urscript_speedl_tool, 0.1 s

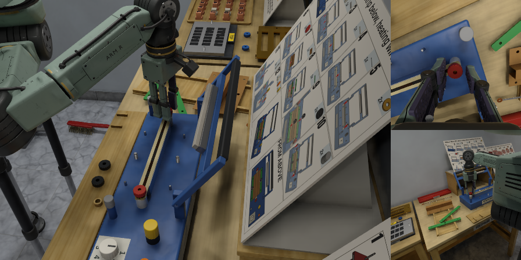R -85 548 741, 0 100 0, 52 -1 86, 33. Base. Camera 660, -2 64 77, 100 4 0

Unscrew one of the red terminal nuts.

speedl(in_tool([0.004, -0.006, -0.003, 0.02, -0.02, 1.44]), a=5)
rq_move(186)
set_base([0.000, 0.000, 0.00])
